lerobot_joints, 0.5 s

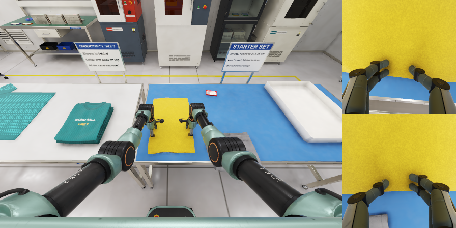R joints 44 -9 31 -3 -72 6, 614 -125 20, 4 7 -100, 100 2 4, 41, tips 0 -30 145, 12 29 147, -12 29 146. L joints 41 -10 35 -4 -74 9, 607 120 19, 4 -6 -100, -100 -2 -4, 41, tips 0 29 146, 12 -29 146, -12 -29 146. Torso joints 825. Base. Head 0 50. Camera 130 0 782, 64 0 -77, 0 -100 0
{"right_j1.pos": 43.5, "right_j2.pos": -9.2, "right_j3.pos": 30.9, "right_j4.pos": -3.1, "right_j5.pos": -72.2, "right_j6.pos": 5.6, "right_grip.pos": 33, "right_thumb_x.pos": 0.0, "right_thumb_y.pos": -29.7, "right_thumb_z.pos": 145.4, "right_index_x.pos": 11.5, "right_index_y.pos": 28.9, "right_index_z.pos": 146.5, "right_middle_x.pos": -11.5, "right_middle_y.pos": 28.9, "right_middle_z.pos": 146.4, "left_j1.pos": 41.0, "left_j2.pos": -9.9, "left_j3.pos": 35.2, "left_j4.pos": -4.2, "left_j5.pos": -74.1, "left_j6.pos": 8.6, "left_grip.pos": 32, "left_thumb_x.pos": 0.0, "left_thumb_y.pos": 29.4, "left_thumb_z.pos": 145.6, "left_index_x.pos": 11.5, "left_index_y.pos": -28.5, "left_index_z.pos": 146.5, "left_middle_x.pos": -11.5, "left_middle_y.pos": -28.8, "left_middle_z.pos": 146.4, "t1.pos": 824.5, "forward.pos": 0.0, "left.pos": 0.0, "turn_left.pos": 0.0, "pan.pos": 0.1, "tilt.pos": 50.1}

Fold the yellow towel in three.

{"right_j1.pos": 43.7, "right_j2.pos": -9.1, "right_j3.pos": 30.0, "right_j4.pos": -3.0, "right_j5.pos": -71.3, "right_j6.pos": 5.6, "right_grip.pos": 5, "right_thumb_x.pos": 0.0, "right_thumb_y.pos": -11.1, "right_thumb_z.pos": 140.7, "right_index_x.pos": 11.5, "right_index_y.pos": 12.9, "right_index_z.pos": 143.9, "right_middle_x.pos": -11.5, "right_middle_y.pos": 13.4, "right_middle_z.pos": 143.7, "left_j1.pos": 41.2, "left_j2.pos": -9.9, "left_j3.pos": 34.1, "left_j4.pos": -4.2, "left_j5.pos": -73.0, "left_j6.pos": 8.7, "left_grip.pos": 10, "left_thumb_x.pos": 0.0, "left_thumb_y.pos": 14.1, "left_thumb_z.pos": 142.7, "left_index_x.pos": 11.5, "left_index_y.pos": -15.8, "left_index_z.pos": 144.4, "left_middle_x.pos": -11.5, "left_middle_y.pos": -16.3, "left_middle_z.pos": 144.2, "t1.pos": 824.0, "forward.pos": 0.0, "left.pos": 0.0, "turn_left.pos": 0.0, "pan.pos": 0.1, "tilt.pos": 50.1}
